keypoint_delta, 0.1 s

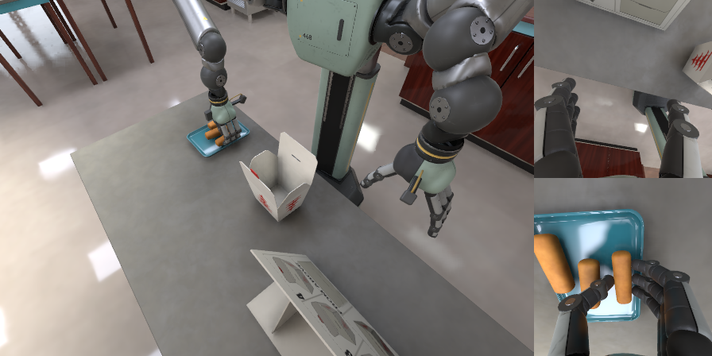R -172 660 715, 0 100 0, 65 0 -76, 24, tips 0 -21 144, 23 21 146, 0 20 146, -23 19 146. L 248 462 294, 0 100 0, -76 0 65, 126, tips 0 76 145, 23 -74 147, 0 -74 147, -23 -74 147. Base. Camera 1531, -3 79 62, 100 4 0

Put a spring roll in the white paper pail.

R500496500510499489490499512t500505498i500498499m500498499r500496499 L500500500500500500500500500
